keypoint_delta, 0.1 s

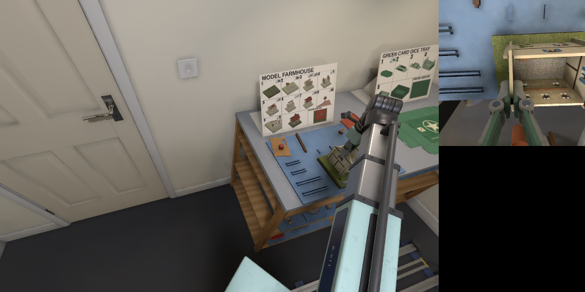R 505 612 470, 0 100 0, 96 0 29, 3. Base. Camera 1590, 0 77 64, 100 0 0

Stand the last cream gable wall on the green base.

R500503500504501501496501499 B500500500
